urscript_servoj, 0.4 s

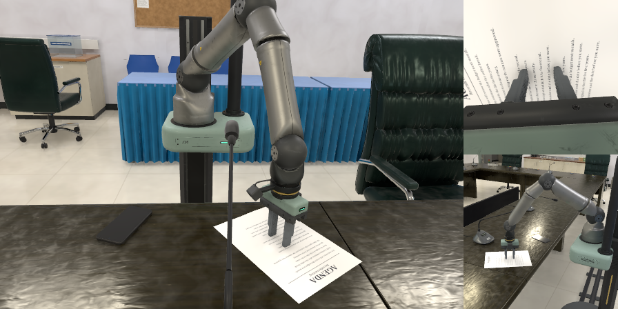R joints -33 52 -9 98 13 31 72, 522 236 763, 0 0 -100, -84 -55 0, 39. Torso joints 519. Camera 1160 68 1239, -92 6 -38, 5 100 4
servoj([-0.5680, 0.9044, -0.1525, 1.7096, 0.2337, 0.5477, 1.2628])
rq_move(166)
set_torso([0.519])

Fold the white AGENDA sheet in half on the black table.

servoj([-0.6266, 0.9106, -0.2177, 1.7258, 0.3364, 0.5430, 1.2258])
